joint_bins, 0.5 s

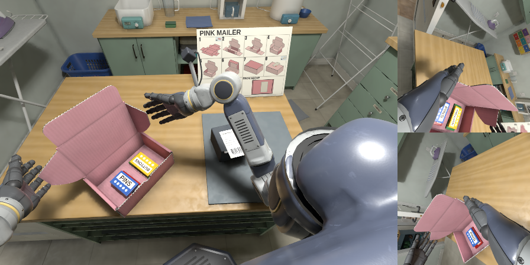R joints 49 30 -42 115 65 -86 79, 463 -94 1094, 0 97 -24, 83 -14 -54, 30, tips 55 104 75, 27 144 97, 4 154 102, -18 145 97, -40 123 85. L joints 57 13 -56 134 26 -82 103, 459 122 1089, 52 -82 -23, -64 -56 53, 30, tips 56 -104 74, 27 -144 97, 5 -154 102, -17 -145 97, -41 -125 83. Torso joints 617. Base. Head -32 52. Camera 96 -40 1471, 52 -33 -79, -53 -85 0

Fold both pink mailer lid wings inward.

110 144 123 108 123 147 135 77 128 128 128 128 128 128 128 128 128 128 128 128 128 128 128 118 128 124 130 104 128 146 80 128 128 128 128 128 128 128 128 128 128 128 128 128 128 128 128 128 128 128 128 128
